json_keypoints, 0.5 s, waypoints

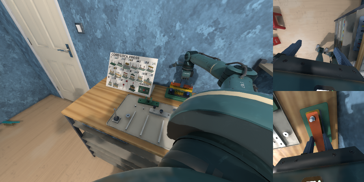R 323 -718 938, 0 0 -100, 43 -90 0, 30. L 365 300 1076, 17 3 -99, 17 -99 0, 110. Base. Head -42 38. Camera 93 -58 1357, 58 -53 -62, -67 -74 0
{"right": {"points": [323.1, -718.0, 1058.2, 312.1, -695.6, 938.2, 333.6, -740.4, 938.2]}, "left": {"points": [344.6, 296.7, 1194.6, 375.9, 236.6, 1076.3, 354.0, 364.2, 1076.5]}, "base": [0.0, 0.0, 0.000], "head": [-0.734, 0.666]}

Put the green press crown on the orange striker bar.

{"right": {"points": [322.7, -717.6, 1060.8, 307.9, -687.2, 940.8, 337.2, -748.2, 940.8]}, "left": {"points": [344.4, 296.9, 1194.6, 375.8, 236.7, 1076.3, 353.9, 364.4, 1076.4]}, "base": [0.0, -0.1, 0.000], "head": [-0.732, 0.666]}
